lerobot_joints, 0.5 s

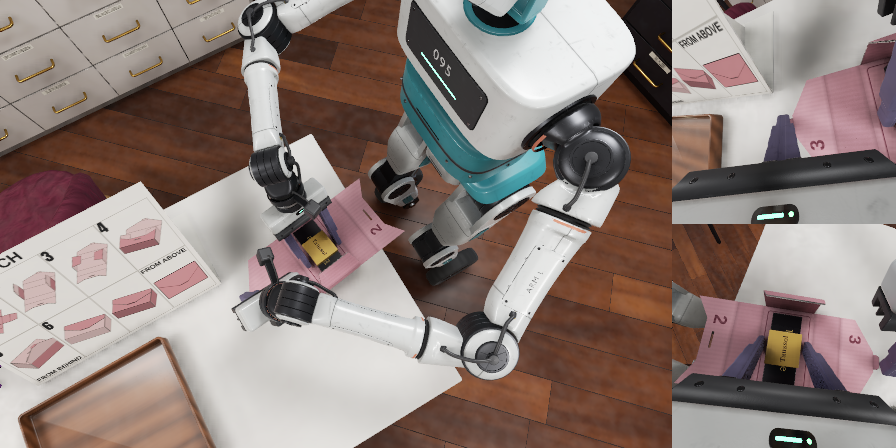R joints 66 17 -79 90 -99 70 -32, 428 80 858, -7 45 -89, 99 16 0, 71. L joints 60 32 -64 84 -116 63 -41, 613 100 868, 38 -37 -85, -92 -15 -35, 0. Torso joints 375. Base. Camera 482 313 1793, -11 -27 -95, -88 48 -3
{"right_j1.pos": 65.7, "right_j2.pos": 16.9, "right_j3.pos": -78.9, "right_j4.pos": 89.7, "right_j5.pos": -99.2, "right_j6.pos": 69.5, "right_j7.pos": -31.6, "right_grip.pos": 56, "left_j1.pos": 59.6, "left_j2.pos": 32.4, "left_j3.pos": -64.0, "left_j4.pos": 83.8, "left_j5.pos": -116.3, "left_j6.pos": 63.1, "left_j7.pos": -40.9, "left_grip.pos": 0, "t1.pos": 374.7, "forward.pos": 0.0, "left.pos": 0.0, "turn_left.pos": 0.0}

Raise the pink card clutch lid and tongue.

{"right_j1.pos": 65.3, "right_j2.pos": 16.7, "right_j3.pos": -79.3, "right_j4.pos": 89.1, "right_j5.pos": -99.5, "right_j6.pos": 69.2, "right_j7.pos": -31.8, "right_grip.pos": 56, "left_j1.pos": 58.7, "left_j2.pos": 33.2, "left_j3.pos": -64.2, "left_j4.pos": 85.9, "left_j5.pos": -116.8, "left_j6.pos": 63.1, "left_j7.pos": -39.6, "left_grip.pos": 0, "t1.pos": 374.2, "forward.pos": 0.1, "left.pos": 0.0, "turn_left.pos": 0.0}
